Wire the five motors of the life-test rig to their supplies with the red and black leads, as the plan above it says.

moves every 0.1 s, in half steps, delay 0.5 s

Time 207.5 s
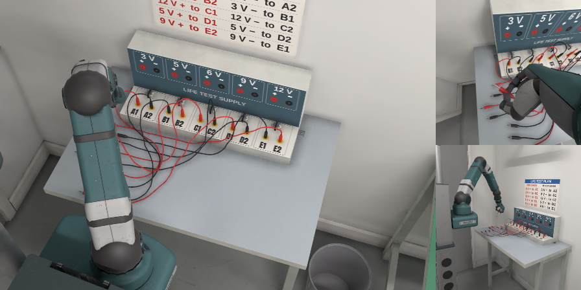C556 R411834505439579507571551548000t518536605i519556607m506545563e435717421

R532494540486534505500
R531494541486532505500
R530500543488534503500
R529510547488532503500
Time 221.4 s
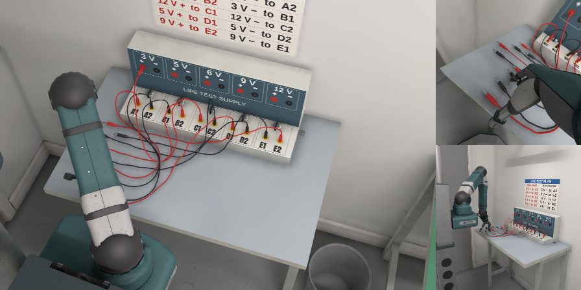C556 R406875459470594484514521597072t516488623i515605624m506543574e423733434

R501452498
R500460500
R500476500
R500492500
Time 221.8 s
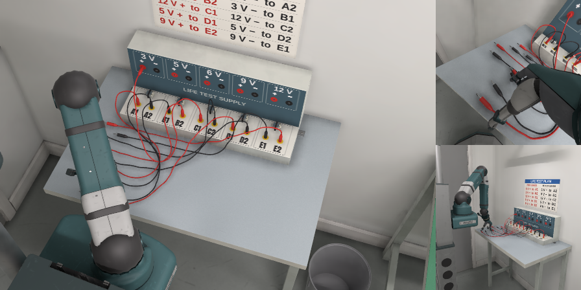C556 R407874461472595484514521597072t516488623i515605624m506543574e424732434

hold
hold
hold
R496510499506498502500t500513501i500489501
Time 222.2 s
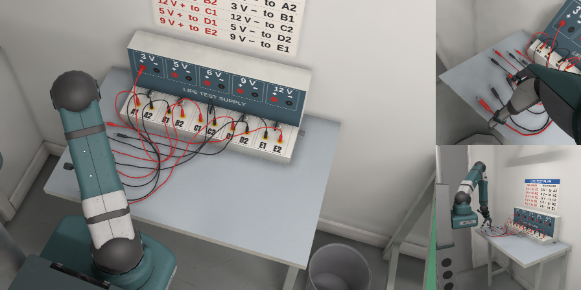C556 R408866461472595484514521597072t516488623i515605624m506543574e426724427

R491524498510496503500
R485536496515492504500t500512501i500487499
R482542497521490506500t500507499i500487489
R485540493521492506500t500503498i501485483
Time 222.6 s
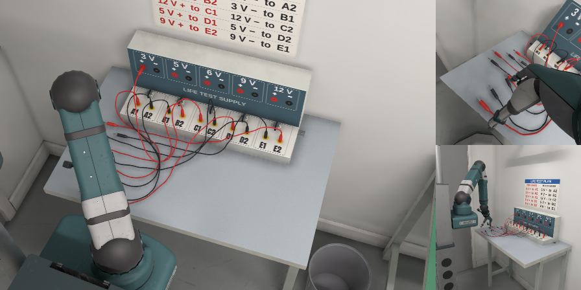C556 R408865461472595484514521597072t516488623i515605624m506543574e426723426

R489536494518494503500t500506493i501489485
R491526496513494503500t500511485i501491492
R492518497t500510484i501490498
R497508498503498502500t500510488i501489500
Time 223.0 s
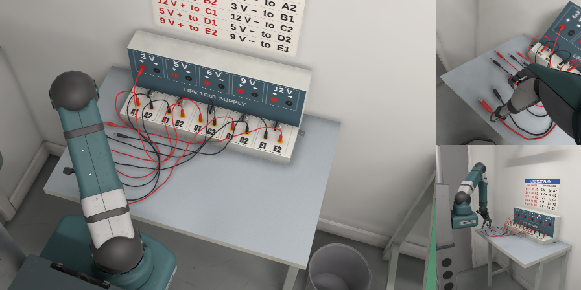C556 R406869461471595489510514598052t516501626i515593625m506543574e424728431

R498502499502500501500t501510494i501495500
Rt501510498i500496500
Rt500504499i500498499
Rt500503499i501493497m500500498
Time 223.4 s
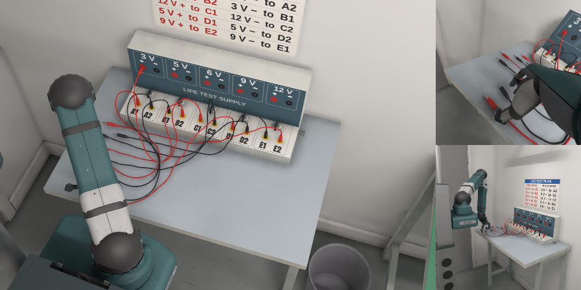C556 R403877461469595500505501600035t516510618i516576608m506543574e419739438

Rt500502500i500499500m500501500
Rt501503500i500501501
Rt501501500i500501501m500500501
Rt500503499i500497499m500500499
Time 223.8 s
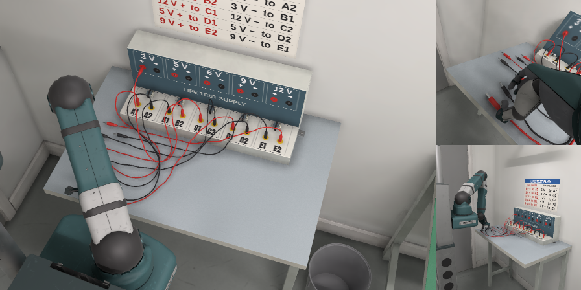C556 R402878460468595501504500600018t517523606i517566608m506543574e418741439

R500490500t501496509i499504509m500500499
R500478497t500480518i497525519m499500500
R500466487496500499500t499464516i497539515m500500501
R498460476490502500500t499469508i499534505m500500501
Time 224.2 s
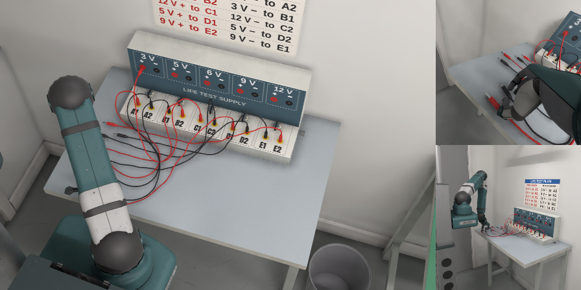C556 R402878460468595501504500600013t517526606i518564607m507544574e418741439

R497464465484504501500t499480500
R496474456480506500500t499492499
R495484454478504499500t498496499
R493496457480504500500
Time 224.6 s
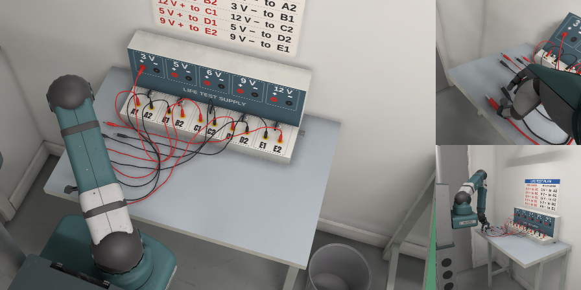C556 R402876460468595501504500600021t518522616i516572619m506544573e419739437

R493514472487502500500
R497528490493500500500t500499500
R498530499
R498524499500500500500
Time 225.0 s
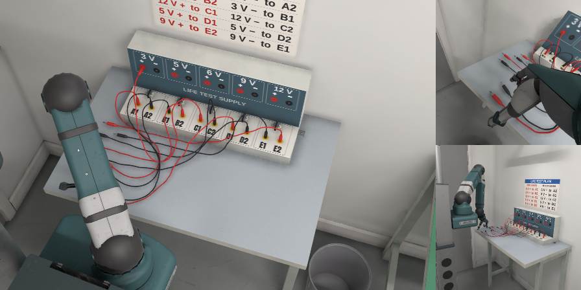C556 R402868453468594492507511599070t517490623i515605624m506544574e420728430

R498518499
R500516500
R504512508
R511504516500500497500
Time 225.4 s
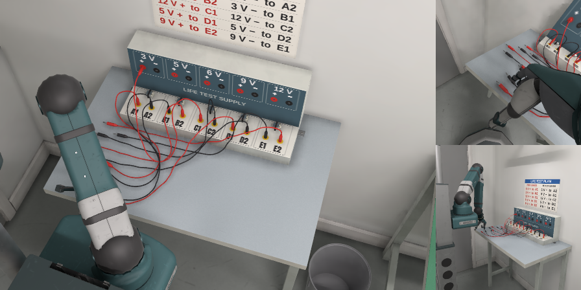C556 R401871447468593483509521597072t515488623i515606624m506544574e418728429

R514500518499498494500
R512498517
R506494512
R504488505
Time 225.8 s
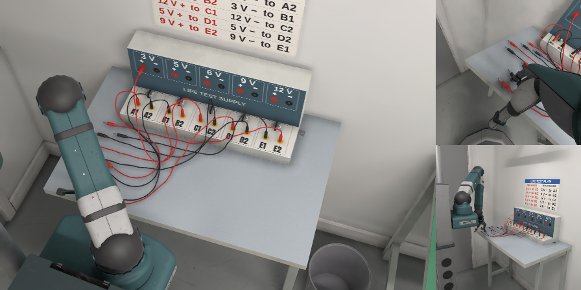C556 R400875446468593483508521597073t515487623i515606624m506544574e416733432

R503474500
R501460498
R500454500500500500500
R500458500
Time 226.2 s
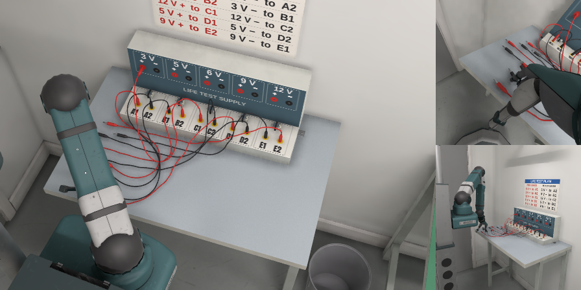C556 R403876450471594483508521597072t515488623i515605624m506544574e418733433

R500474500
hold
hold
hold
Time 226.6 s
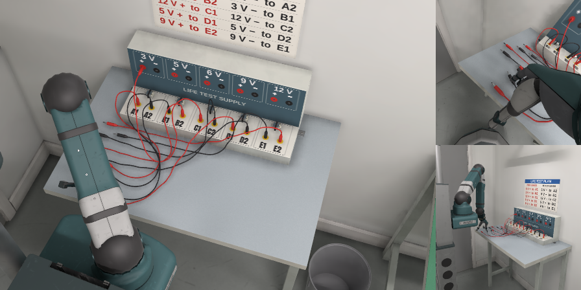C556 R403870450471594483509520598072t515488623i515605624m506544574e420728429

hold
R500512510506500502500t500510502i500490502
R500526523510502503500t500512502i500489502
R500536533516502505500t500512501i500487500
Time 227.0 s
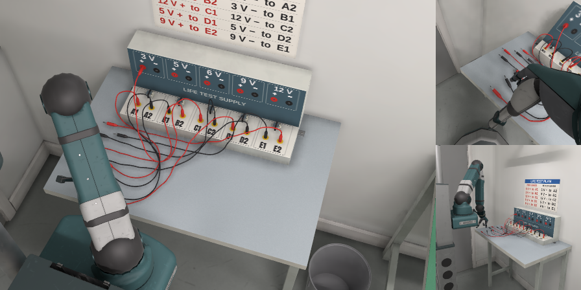C556 R403864450471594483509521597072t515488623i515605624m506544574e422722424

R501540538521502506500t500509498i500489494
R503540532521502506500t500509492i500490488
R504536528516502505500t500511486i501489483
R501528521513500503500t500511484i501490488
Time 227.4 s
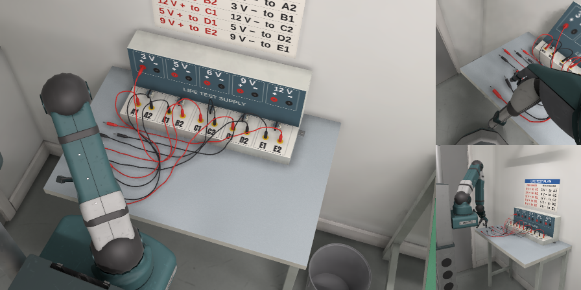C556 R403865451471594484508519598069t515490624i515603625m506544574e422723425

R502518514509500502500t501512489i501490494
R502508507t501512494i501490499
R500502503502500501500t501509498i501495500
R500500500t501509499i501495500
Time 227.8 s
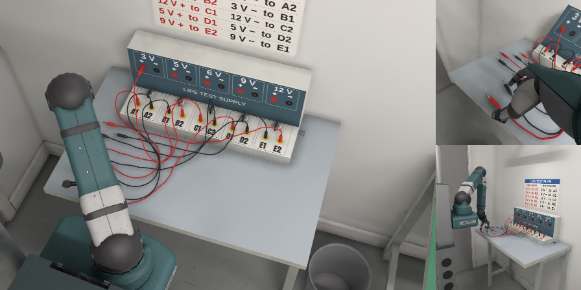C556 R403874459467594497509507599044t516505623i515584620m506544574e420735435

Rt500499500i501498499
Rt500501499i501492497m500500498
Rt500500499i500497500m500499500
Rt500503500m500500501
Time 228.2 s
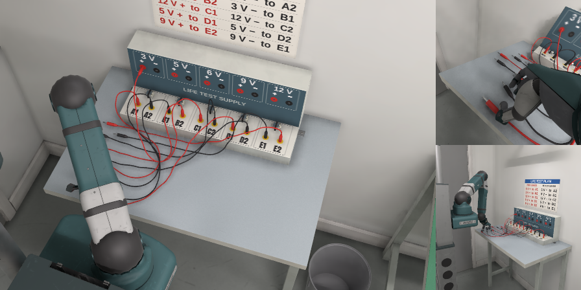C556 R403878462465594503509500600023t516520607i517571608m506544574e419742440

Rt500501500i500499501m500500501
R500498500t501504500i501496499m500500499
R500492500t501497508i499503508m500500499
R500482500t501480518i497525518
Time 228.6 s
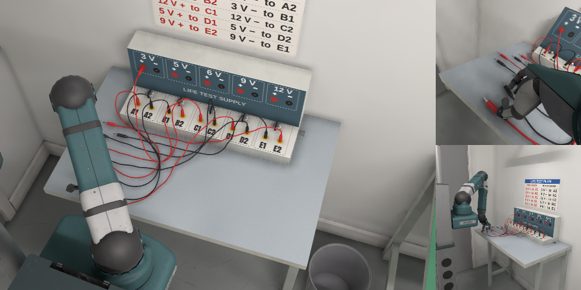C556 R403878462465594503509500600015t517525606i518566607m506544574e419742440

R500470500496500499500t500464516i496539515m500500501
R497462498491502498500t498468509i499535506
R492462494484502498500t498479500
R489466492476500495500t498491498
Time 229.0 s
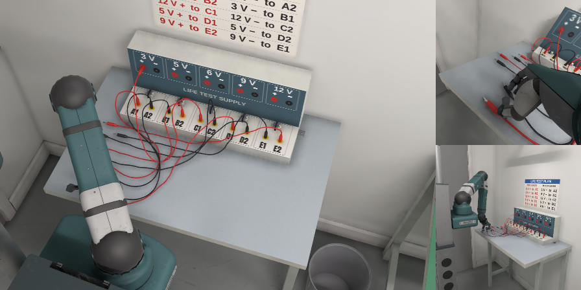C556 R403878462465594503509500600010t517528606i518562607m506543574e419742440

R487480490475500493500
R490498490479500494500
R494516495488500496500
R497526500
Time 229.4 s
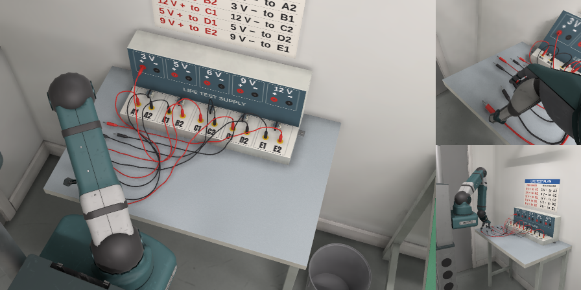C556 R403871462466594499510504599065t517493625i515603624m506543574e420735435

R500524500
R500518500500500500500
R498518499
R498518499
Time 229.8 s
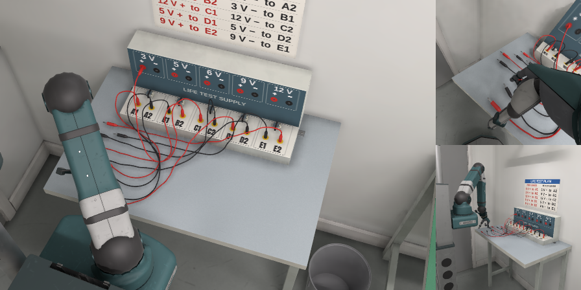C556 R400868459469594484511520597072t515488623i515605624m506543574e421727429

R495512494
R491504488500500503500
R491500486500502503500
R490500487500502503500
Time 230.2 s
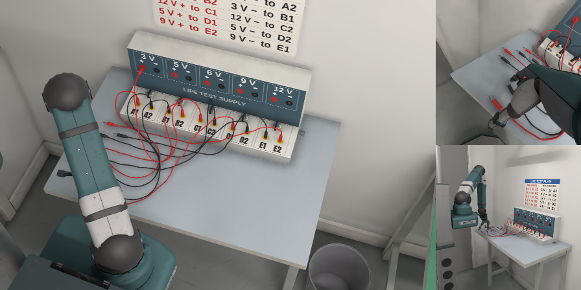C556 R400873459470594483511521597072t515488623i515605624m506543574e420731432

R493496492
R497490498
R500472500
R501458498500500500500
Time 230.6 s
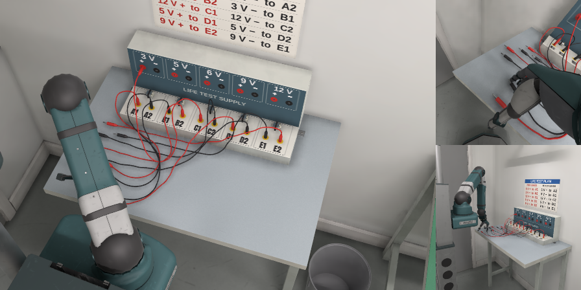C556 R399875458469593483511521597072t515488623i515605624m506543574e418733433

R501452498
R499458502
R499474502
hold
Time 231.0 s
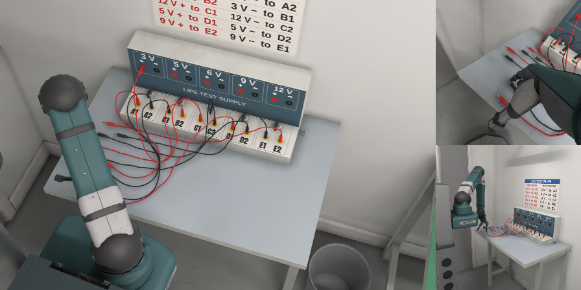C556 R398874457467593484511521597072t515488623i515605624m506543574e417733432

hold
hold
hold
R505512504506500502500t500514502i500487502
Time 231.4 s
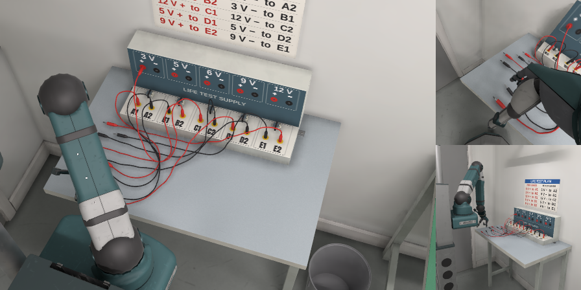C556 R398864457467593484511521597072t515488623i515605624m506543574e420724425

R510524507512498501500t500517500i500483500
R516538512516498502500t500516497i500485497
R518544516520498503500t500511490i500488487
R519542515519498502500t500512484i501489484
R517534513517498501500t500510486i501490487
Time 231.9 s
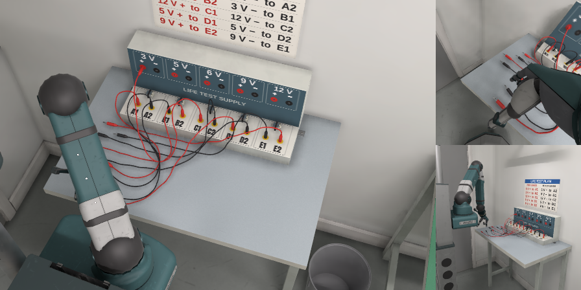C556 R398864457467593484511520597071t515488623i515605624m506543574e420723424

R511526508513500500500t501512491i501491494
R506518505509500502500t501510497i501491499
Rt501510500i500495500
R502502501t500503499i501497498m500500499
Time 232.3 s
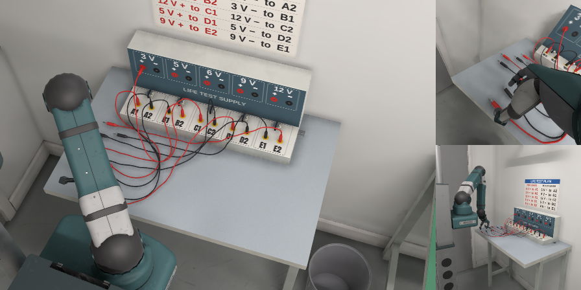C556 R401873460466594495509508599039t516509618i515582617m506543574e419732433

Rt500498500i501495500m500501500
Rt500501500i500498500
Rt500504498i501491497m500500498
Rt500503500i500498500m500499500
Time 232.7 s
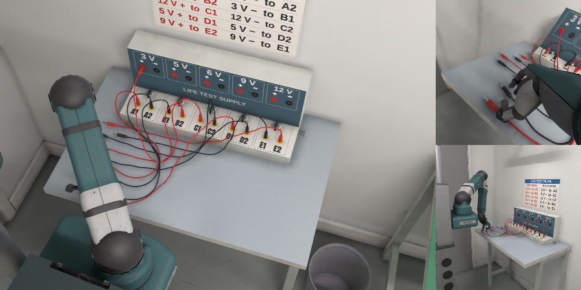C556 R403878462466594503508500600019t517523607i517570608m506543574e419741439

Rt500502499i500498500
Rt501508498i501493498m500500499
R502502501501498498500t500501500i500499500m500501500
R502512511500494493500t500499501i499503501m500501501
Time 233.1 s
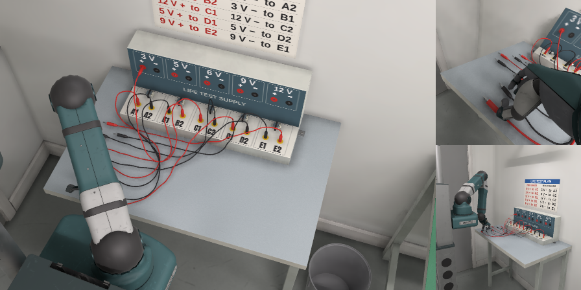C556 R403878462466594503509500600015t517525607i517566607m506544574e419742440

R503522520498490489500m500500502
R502524517
R502520507500498497500t501504501i501496501
R500514503
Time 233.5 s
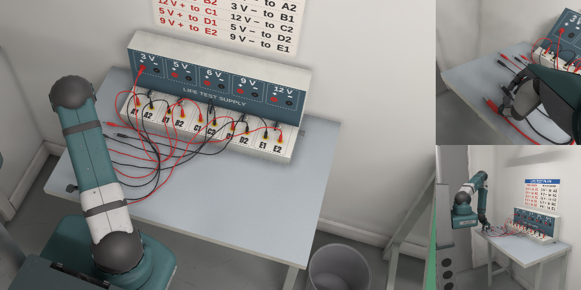C556 R403878462466594503508500600005t517531605i518560606m506543573e419742439

R502508501i500495500
Rt500503500i500495500
Ri500495500
Rt499498500i500498500
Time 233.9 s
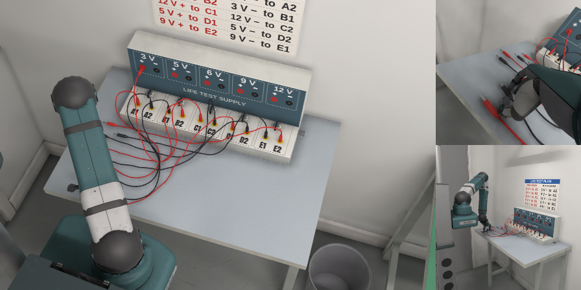C556 R403882465471596501504500600010t517529606i518564607m506543575e419744441

R498508499t500503498i501496498m500500499
Rt500509496i502492495m500500497
Rt501514494i502489493
Rt501512495m500500497
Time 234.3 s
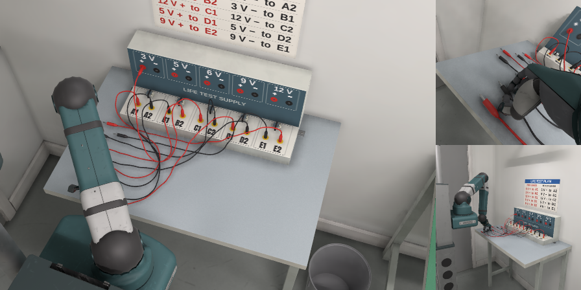C556 R404883465471596501503500600003t518533606i518558608m506543575e419745442

Rt501512495i502489494m500500497
R500502500i502488495m500500497
R500496500m500500497
R500486500i501488494m500500497
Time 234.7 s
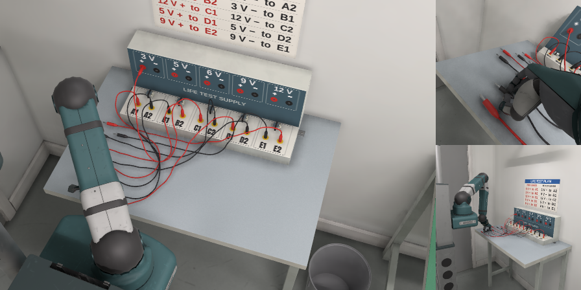C556 R404883465471596501503500600000t518535604i519555606m507543572e419746442

R500468500t502510495i501490494m500500497
R501450498t502506497i500493496m500500497
R502428501499502502500t502504498i501496497m500500497
R502408504499504502500
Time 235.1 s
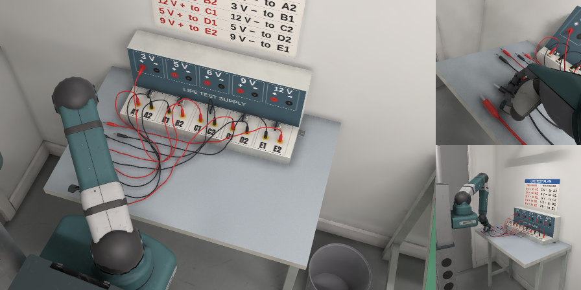C556 R404883465471596501503500600000t518536605i520555607m507543569e419746442

R510400510495510504500t501505498i501495497m500501498
R518402519490518507500
R521414531487526510500t501507497i501493496m500501499
R524428538486530512500t501508496i502492495
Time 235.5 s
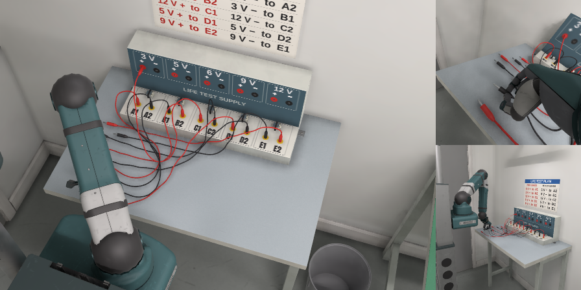C556 R404875465471596501504500600000t518535605i519555607m507544565e420739438

R524442541484530511500t501507497
R527452541484530511500t501504498i501495497
R528462539486532512500
R530466540486532512500
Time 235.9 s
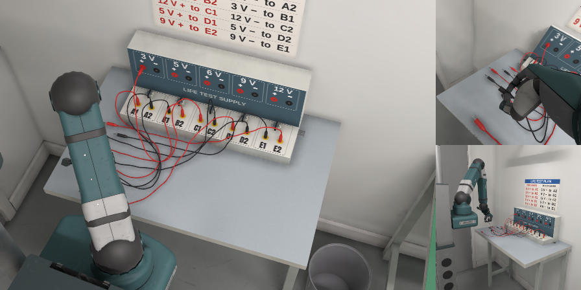C556 R406854469467594500514505599000t518535605i519556607m507544563e427720423

R528472542486532512500
R528478542487532510500
R528484542487532510500
R528486542487532510500
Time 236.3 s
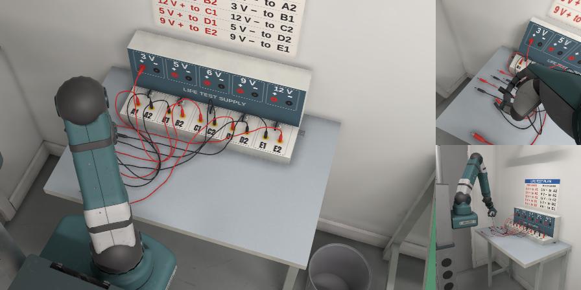C556 R411842477458591498535518592000t518535605i519555607m507545563e434711413

R528490542487532510500
R528496539487532510500t501506498i501494497
R528500539487534510500t501507497i501492496
R528498542487534510500t501509496i501491495
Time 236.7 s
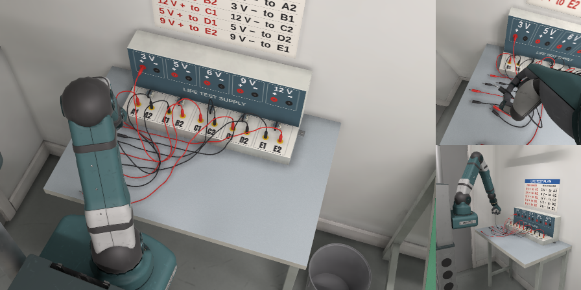C556 R416836486450587500554531578000t518535605i519555607m507545563e437710411

R528498542488532509500t501510495i502490494
R527500541488532509500t502512494i503489493
R527500541488534509500i503488492
R528496542490534507500t501514493i503486492
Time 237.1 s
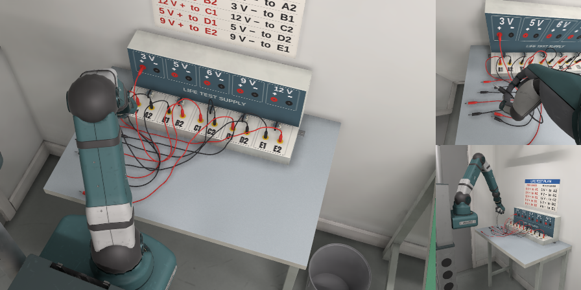C556 R422834496443582506569544557000t519535605i519555607m507545563e439713416

R530494540490534507500t501514493
R528494542488534506500
R527494543488534506500
R527498543488534506500
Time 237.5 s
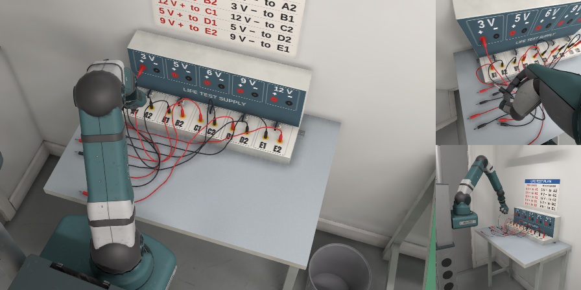C556 R427834504440579512577553537000t519536605i519555607m507545563e441715420

R529502545488534506500
R530506550489534504500
R530522556490530503500
R528538556493524502500
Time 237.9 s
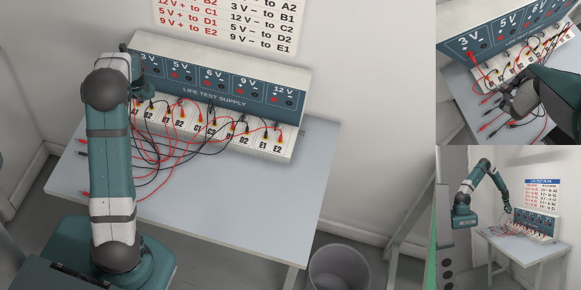C556 R433832513439577521579560511000t519536606i519555608m507545563e442720426

R521546549496514502500
R515544537500508500500
R510534523
R506522515
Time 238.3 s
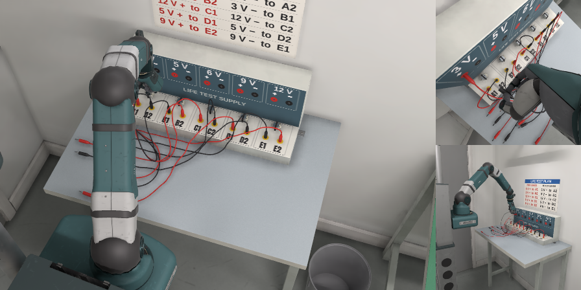C556 R439833524443577529577563486000t519536606i519555608m507545563e445727433

R504510508500500500500t501513494i503488492
R500504503t500508496i502491495
Rt500506497i501493496
hold
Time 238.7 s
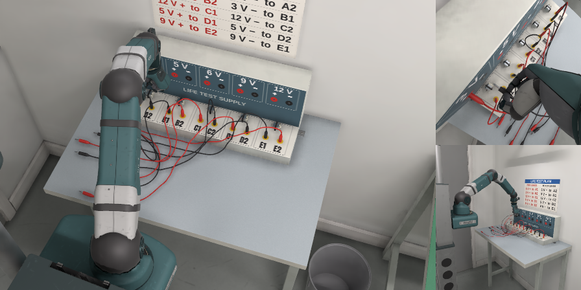C556 R444843533445577532574563476000t519536606i519555608m507545563e447740442

hold
hold
R502500501
R504498511508500499500
